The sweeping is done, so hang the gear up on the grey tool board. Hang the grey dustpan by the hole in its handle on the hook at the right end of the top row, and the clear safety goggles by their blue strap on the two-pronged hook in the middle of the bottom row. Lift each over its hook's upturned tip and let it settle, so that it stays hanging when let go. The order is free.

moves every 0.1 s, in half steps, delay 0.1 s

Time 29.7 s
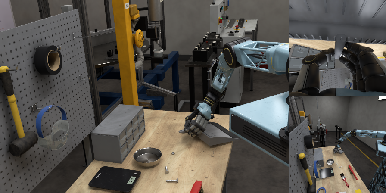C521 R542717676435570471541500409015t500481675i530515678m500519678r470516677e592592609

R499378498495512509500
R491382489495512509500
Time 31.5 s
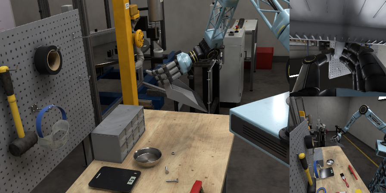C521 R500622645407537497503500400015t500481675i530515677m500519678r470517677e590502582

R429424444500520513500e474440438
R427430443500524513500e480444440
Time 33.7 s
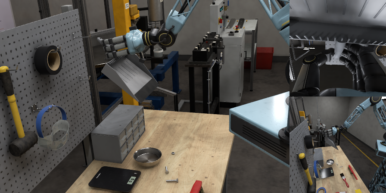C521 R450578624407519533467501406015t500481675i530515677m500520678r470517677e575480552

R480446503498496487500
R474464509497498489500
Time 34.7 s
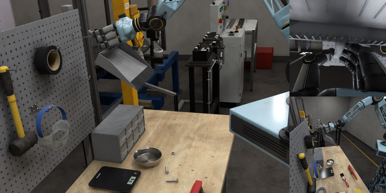C521 R441571627409527530469502405015t500481675i530515677m500520678r470517677e574480550

R491520504506500516500r500489497
R491520504507500519500
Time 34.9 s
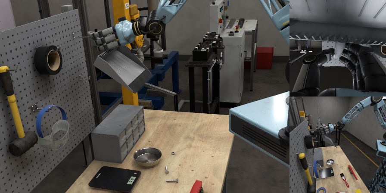C521 R440572627408524530469502405015t500481675i530515677m500520678r470517677e573481551

R488520505508500521500
R486518504509500526500
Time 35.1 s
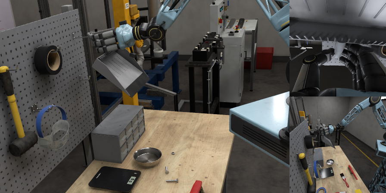C521 R439574627406516531469502405015t500481675i530515677m500520678r470517677e571484554

R484516506511500528500m500477489
R484514506510500530500
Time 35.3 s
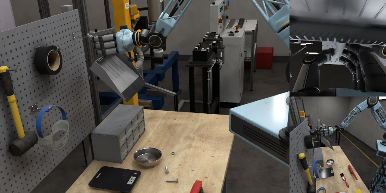C521 R437577628405504531469503405015t500481675i530515677m500520678r470516677e566491560

R481514507510500530500
R479512508511500528500
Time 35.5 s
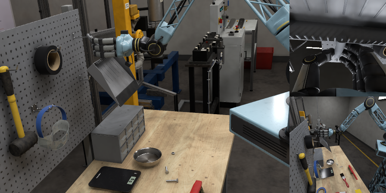C521 R436578628405495531469503405015t500481675i530515677m500519678r470516677e565494563

R479510508511500528500e462568539
R479510508511500528500
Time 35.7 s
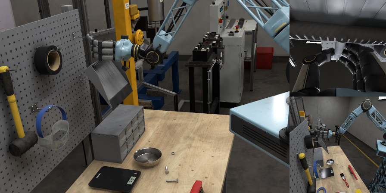C521 R435579629406484531468504405015t500481675i530515677m500519678r470516677e561501568

R477508508509500526500
R477506508509502526500
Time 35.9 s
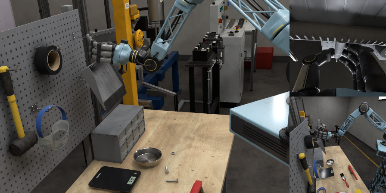C521 R433580630409470529468505405015t500481675i530515677m500519678r470516677e556511573

R479504508508502523500
R484504506505500518500
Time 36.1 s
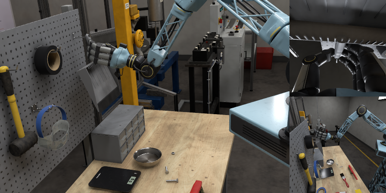C521 R431581630412463529467505406015t500481675i530515677m500520678r470516677e555515575

R493502502505500512500
R500502500
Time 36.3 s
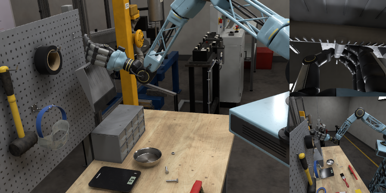C521 R429581631415455528467505406015t500481675i530514677m500520677r470516678e552522578

R500500500
Ri500495498m500476488
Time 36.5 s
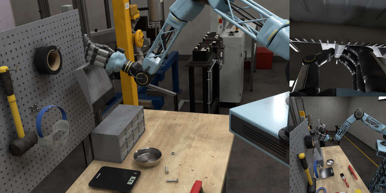C521 R429581631416454528466505406015t500481675i530513677m500520678r470516677e551523578

hold
R502502501499500502500t500518492i500496499m500481492r500495498
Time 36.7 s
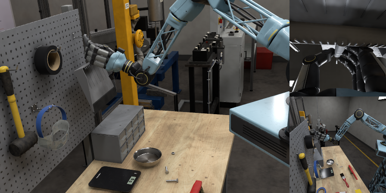C521 R429581631416454528466505406015t500481674i530513677m500520678r470514677e551523578

Rt500506498i500499500m500493498r500498500
Rt500499500i500501500m500500501r500501500
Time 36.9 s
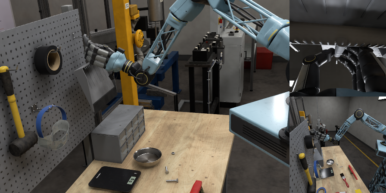C521 R429581631416453528466505406016t500481675i530513677m500520678r470514677e551523578

Rm500501500
Rt500499500i500501500r500501500
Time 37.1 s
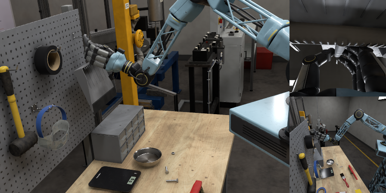C521 R429581631416453528466505406019t500480675i530515677m500522678r470514677e551523578

Rm500500499r500502500
Rt500498499i500503499m500502499r500504500
